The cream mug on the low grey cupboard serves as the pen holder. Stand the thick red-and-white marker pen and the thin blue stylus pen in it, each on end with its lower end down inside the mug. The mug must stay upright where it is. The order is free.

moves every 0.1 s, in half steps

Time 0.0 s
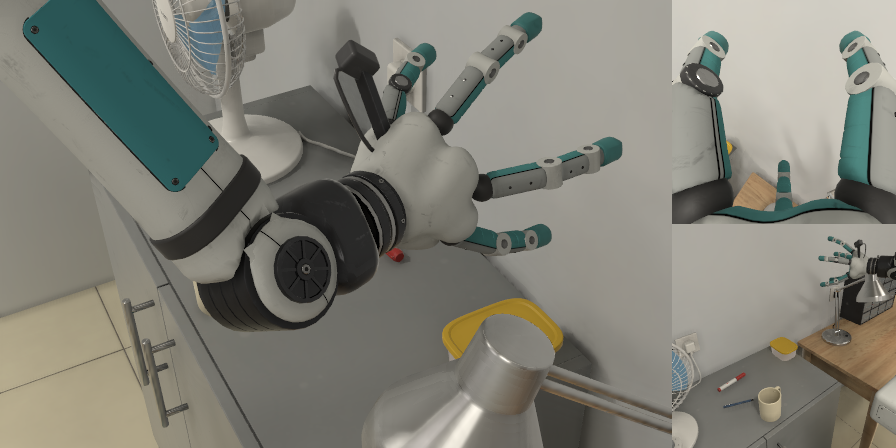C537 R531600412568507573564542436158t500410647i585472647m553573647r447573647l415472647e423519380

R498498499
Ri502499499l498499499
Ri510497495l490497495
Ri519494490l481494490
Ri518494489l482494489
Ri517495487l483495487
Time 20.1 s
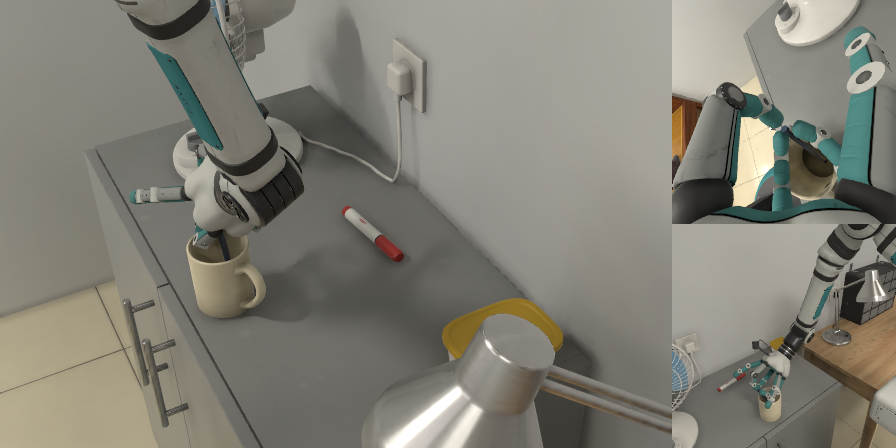C537 R455678502464558573526581448016t500485629i589471645m512511631r488511631l411471645e445548431

R499500496t500495502i515495491m500504500r500504500l487496492
Rt500493503i518494489m501507501r498507501l482494489
Rt500494502i515495489m501507501r499507501l486495490
Ri511497491m501505501r499505501l490497493
Ri504499496r500502500l493498494
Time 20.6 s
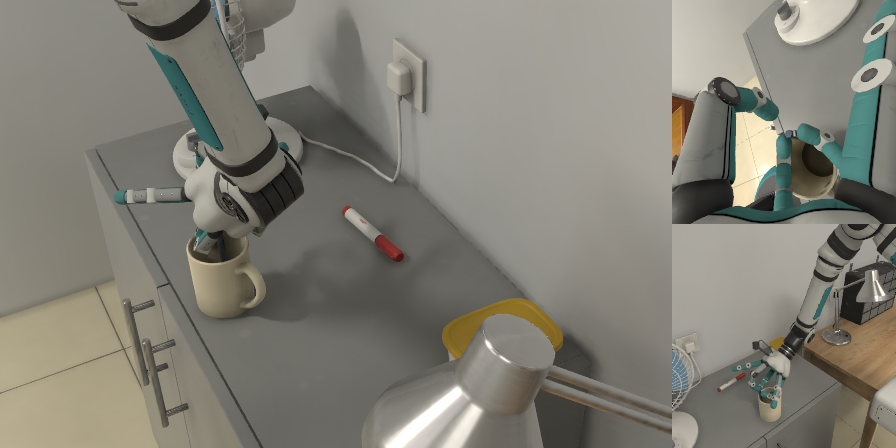C537 R455678502464558573526581448030t500477632i608465634m513519632r486519633l392465633e445548431

Ri506498494m501500500
Ri504499496
Rm500499500l497499497
hold
hold
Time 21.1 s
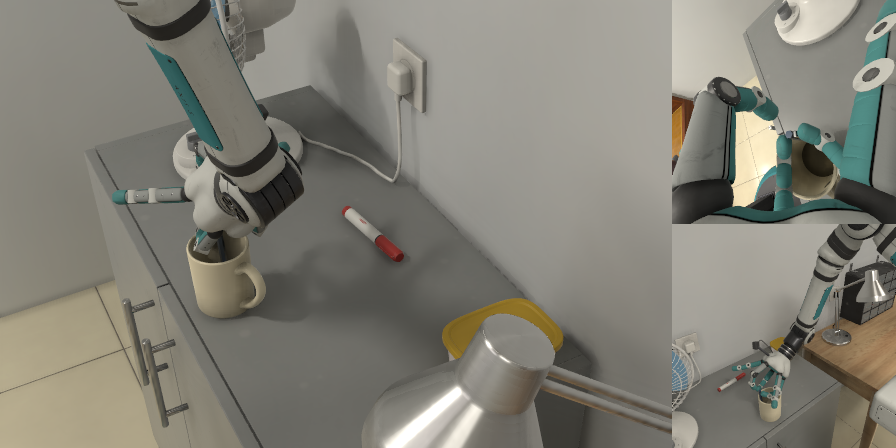C537 R455678502464558573526581448030t500477632i609465632m514518633r487519632l389464631e445548431

R502486493
R505474488m500501500
R508460482
R511448479
R524438479497498497500
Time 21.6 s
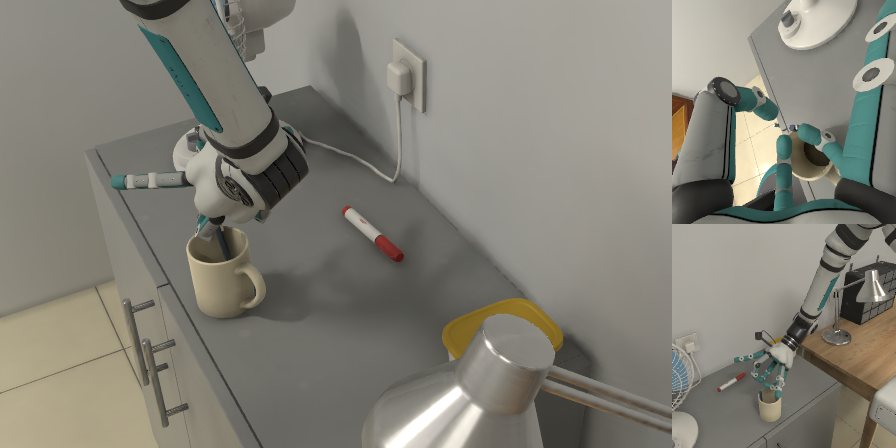C537 R457669499464558573526581448031t500477632i609465632m514519633r487519632l389464631e442542427

R538438486493496496500
R549454498486494495500
R547476504484496494500
R530490505490498494500
hold
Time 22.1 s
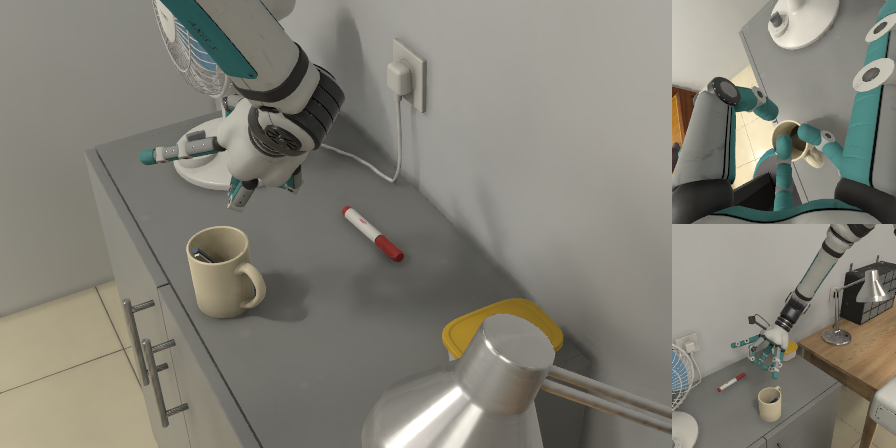C537 R467661499465567566532574441031t500477632i609465632m514519633r487519632l389464631e439537423

hold
hold
R499498498t500499501i502499498
Rt500492507i499500501m505506507r495506507l502500502
Rt500476514i494502505m517523516r483523516l510503508
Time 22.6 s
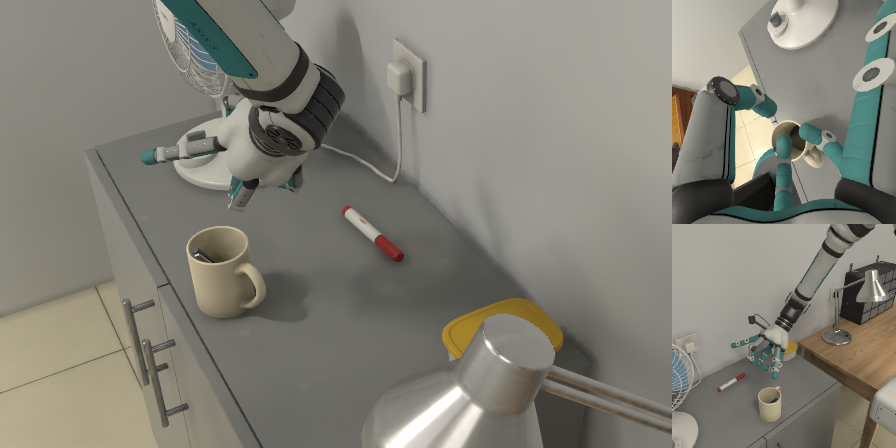C537 R467661499465567566532574441040t500472637i608465634m516523637r484523637l390464632e439537423

Rt500456515i486504509m529540515r471540515l520506513
Rt500451508i480506512m529540507r470541507l517506511
Rt500463500i483505508m523532498r477532498l510504505
Rt500480497i490503504l502501500
Ri496502502r494508498l498499498
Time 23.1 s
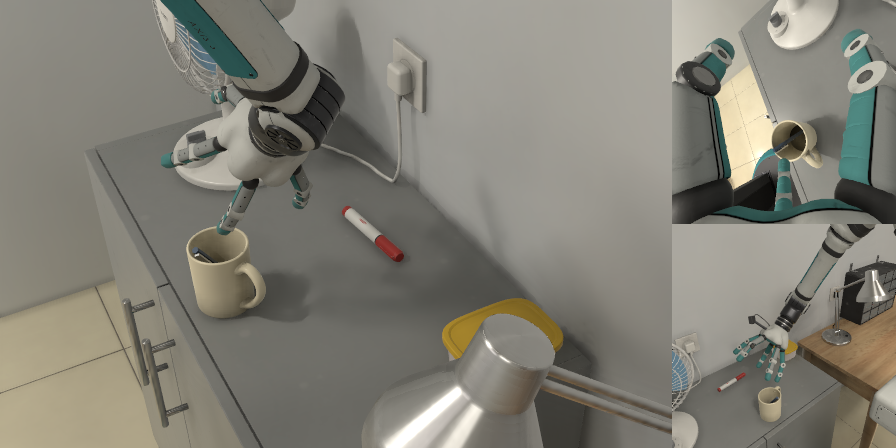C537 R467661499465567566532574441155t500416648i587472646m551570647r449570647l414472648e439537423

Rt500496500
Rt500498500
R510498499496498499500t500507499i496501500m498497500r502497500l502501498
R532496504488498495500t500511499i492502500m496494500r505494500l506502498
R554500511483498490500t500510499i490503500m495492500r506492500l509503498
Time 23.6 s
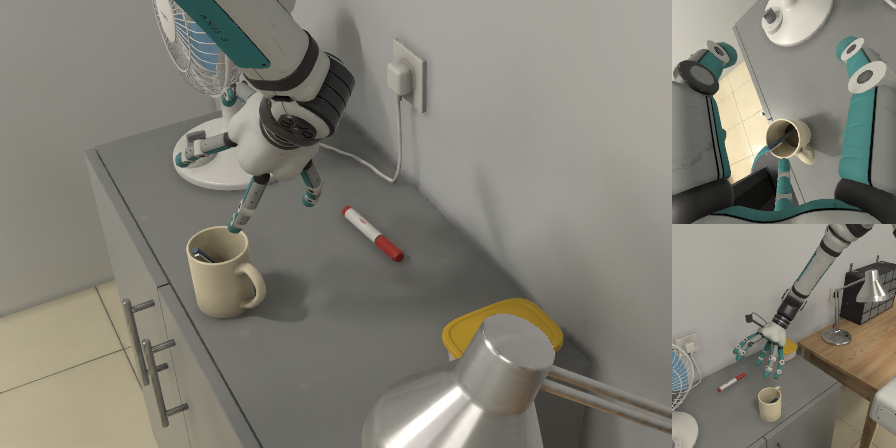C537 R472661499466571561534570438148t500421647i580474647m549568647r451568647l421474648e439538423

R572510514480496487500t500507500i490503500m494492500r506492500l507502498
R581522516480496487500t500505500i491503500m494492500r506492500l507502499
R581532518481496489500t500504500i491503500m494492500r506491500l508503500
R577540519483496490500t500504500i490503500m494491500r506491500l509503500
R573546520485494491500t500505500i489503500m494491500r506491500l510503500
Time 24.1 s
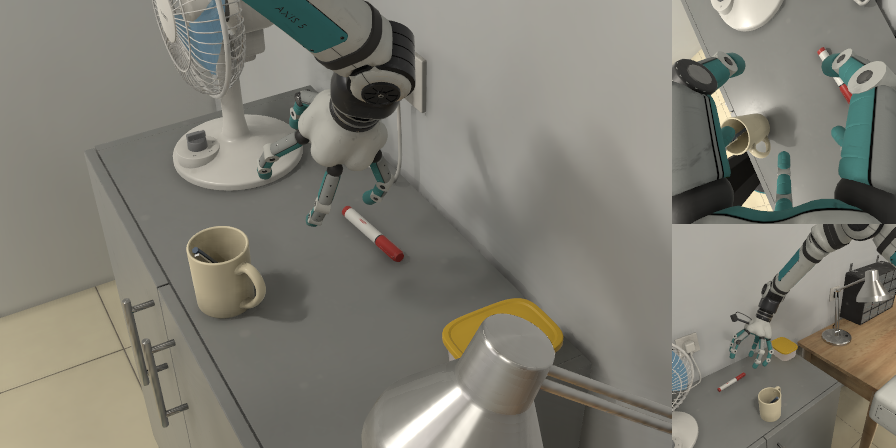C537 R491669504471583548542556429124t500429647i566478647m541556647r459556647l432478647e447549429

R573548520488496493500t500506500i489503500m493491500r506491500l510503500
R573548520488498493500t500507500i489504500m493491500r506491500l510503500
R567550520490498492500t500507500i489504500m493491500r507491500l511504500
R555556521492500492500t500508500i489504500m493491500r507491500l511504500
R537560522496502491500t500508500i489503500m493491500r507491500l511504500
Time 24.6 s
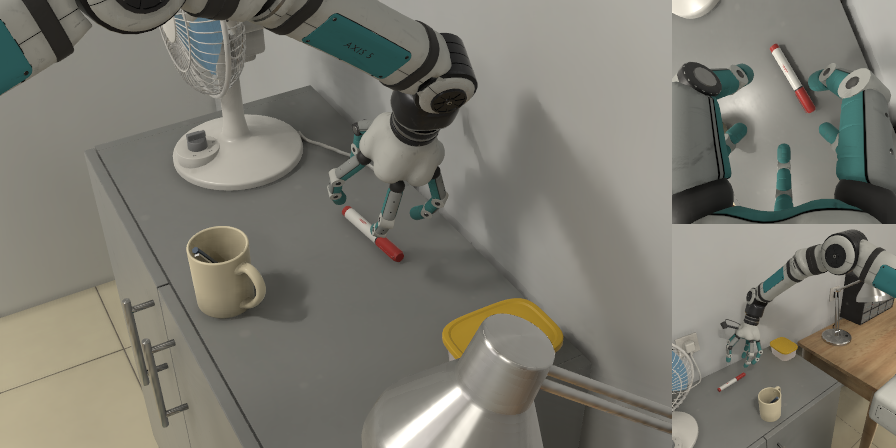C537 R511685510475590537548545424091t500441647i548484647m530541647r470541647l449484647e456571436

R511560520t500508500i489503500m493490500r507491500l511503500
R495552514t500509500i489504500m493490500r507491500l511503500
R492540508t500510500i495502500m497495500r503495500l511503500
R495526503t500511500i495502500m497496500r503495500l505502500
Rt500511500l504502500
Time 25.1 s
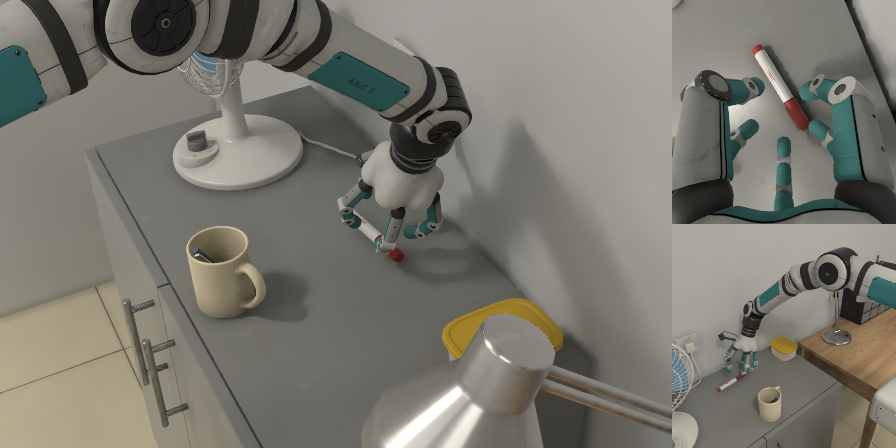C537 R510696513477590537548544424067t500454647i537488647m523531647r477532647l463488647e457582439

Rt500502500i495501499m497496499r503496499l504502499
Rt500504498i491503497m495493497r505493497l509503497
Rt500503500i501500500m501500500r500500499l501500500
R499504498t500503500i499500500m500499500r501499500l501500500
R501518502t500504499i496501499m498497499r503497499l504501499
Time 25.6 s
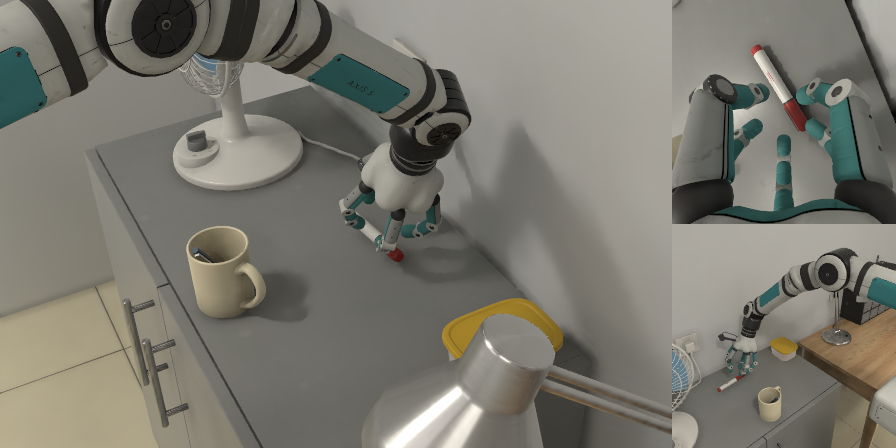C537 R510697513477590537548544424055t500462646i533489646m520527646r480528646l467489646e457583440

R501528502t500501500i502499500m501502500r498502501l497499500
R501532502i504499501l496499501
R500526500t500501501i500500501m500500501r500500501l500500501
R499520498t500505501i494502501m496495501r504495501l506502501
R499510498t500508500i490503500m494492500r506492500l510503500
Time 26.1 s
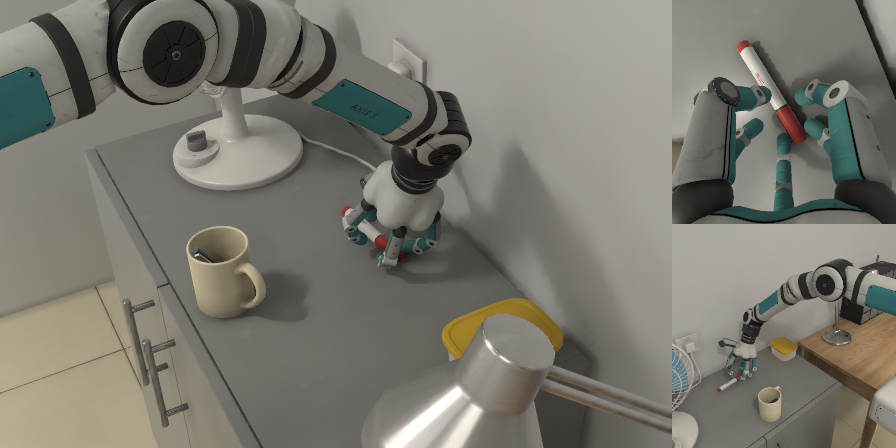C537 R511705514477590537548544424048t500466647i530490647m518525647r481525647l470490647e458590440

Rt500510500i489504500m493491500r507491500l511504500
R499498496t500510500i489504500m493491500r507490500l512504500
R499498496t500511500i489504500m500502500r500501499l512504500
Rt500511500i495502500l506502500
Rt500505500i495502500l505502500
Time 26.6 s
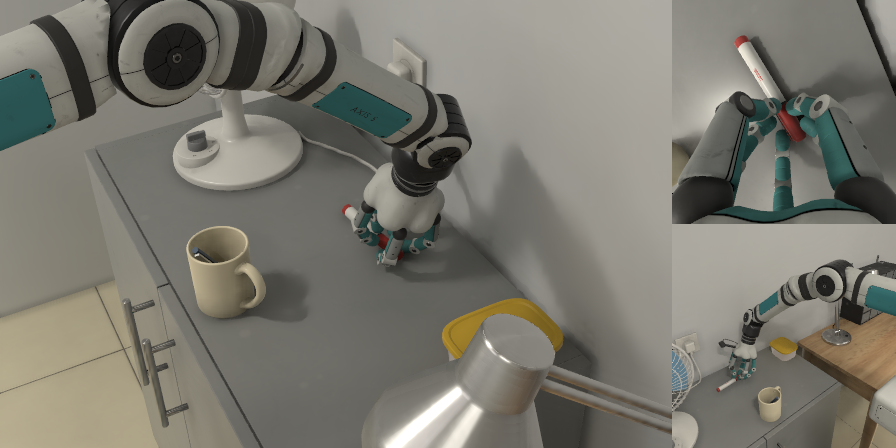C537 R511705514477590537548544424033t500481647i517495647m517521647r483521647l484495647e458591440

Rt500503499i498500499m498499499r503500499l502500499
Rt500502498i494502497m494494498r506494498l506502497
Rt500505497i491503494m492490495r508490496l509503494
Rt500506497i489503494m490489494r509489495l511504494
Rt500505497
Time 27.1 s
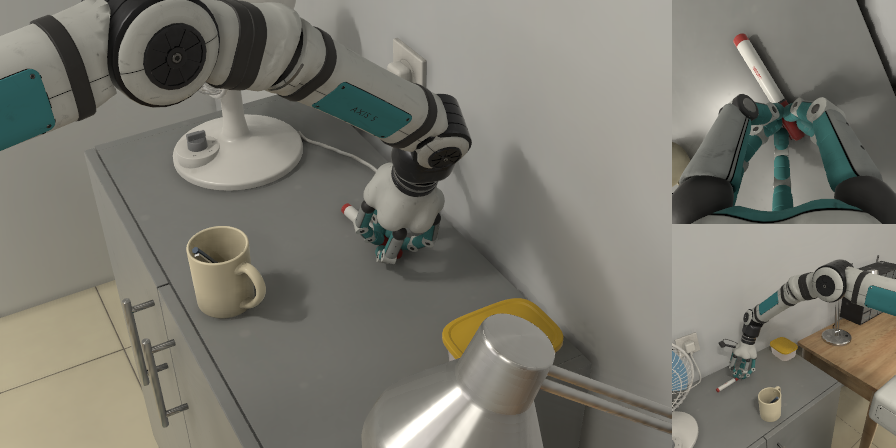C537 R511705514477590537548544424022t500487644i510497644m516516645r484516645l490497644e458591440

Rt500503498i494502496m492494496r508495496l507502496
Rt500500499i497500498m494498497r506499497l503500498
Rt500501499i496500498m494497497r506499498l504500498
Rt500502499i495500497m493496496r507498497l505500497
Rm493496497
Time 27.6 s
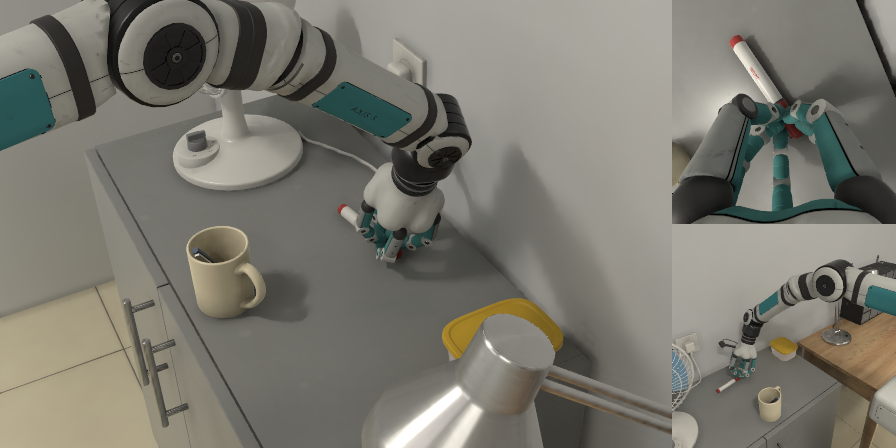C537 R511705514477590537548544424018t500488643i508499643m515513644r486512644l492499643e458591440

hold
Rm493497497
hold
hold
hold
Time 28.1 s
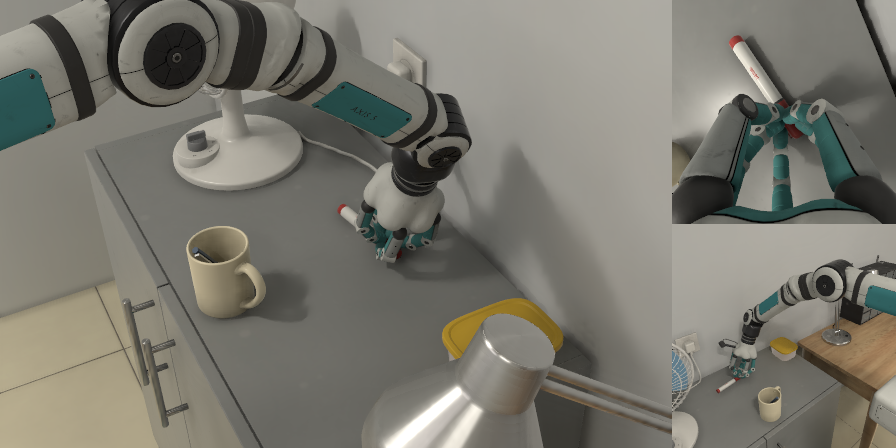C537 R511705514477590537548544424017t500488643i508499643m514513644r486512644l492499643e458591440

hold
hold
hold
R499492496
R499484496
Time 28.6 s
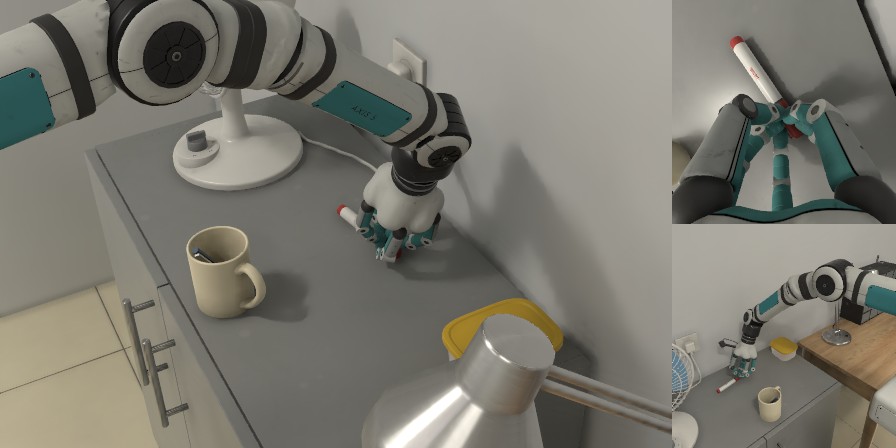C537 R511704514477590537548544424017t500488643i508499642m515513644r486512644l493499643e458590440

R501472496
R500460494
R493450489495496497500
R484444488490490492500
R479448489487488491500
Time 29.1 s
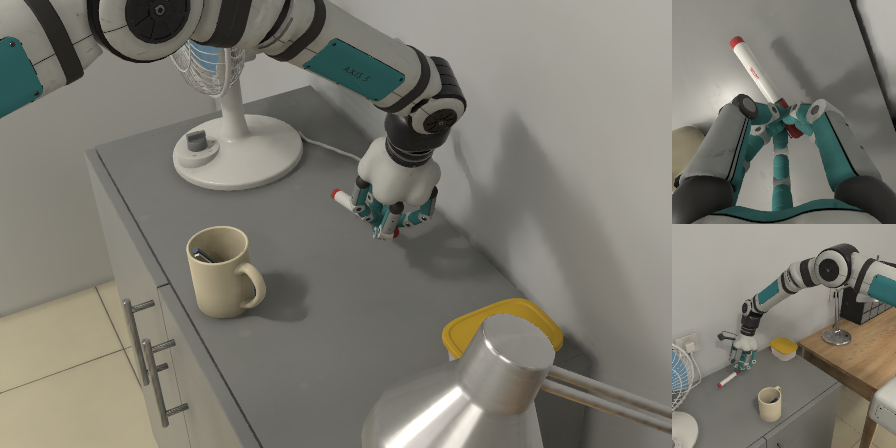C537 R510695512478592533552540424017t500488643i508499642m515513644r486512644l493499643e456580440

R481458490487490491500
R490476492492494494500
R495490495
hold
hold
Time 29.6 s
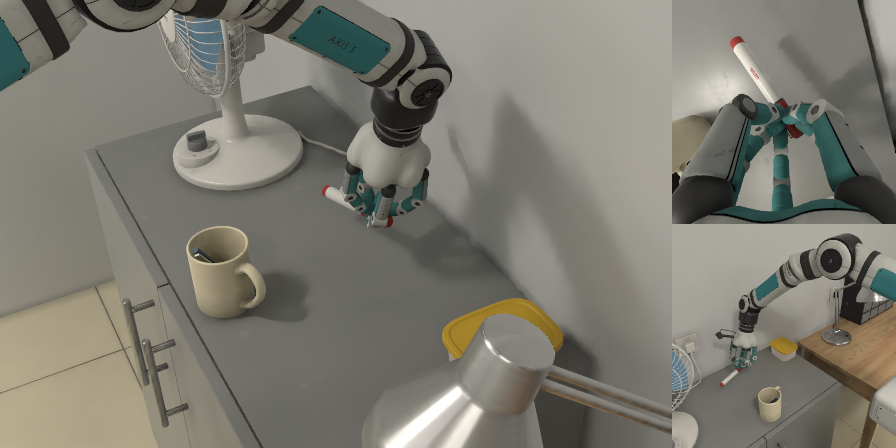C537 R507689511481594527557533425017t500488643i508499642m515513644r486512644l493499643e453573441

hold
hold
hold
hold
hold
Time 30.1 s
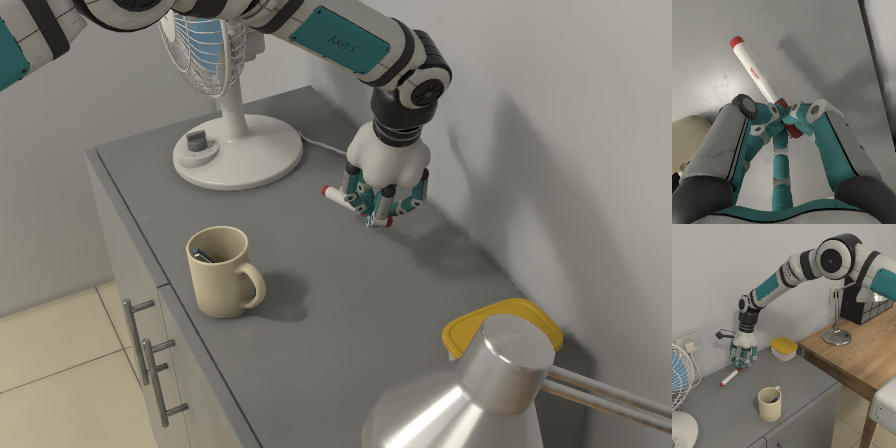C537 R507689511481594527557533425017t500488643i508499642m515513644r486512644l493499643e453573441

hold
hold
hold
hold
hold
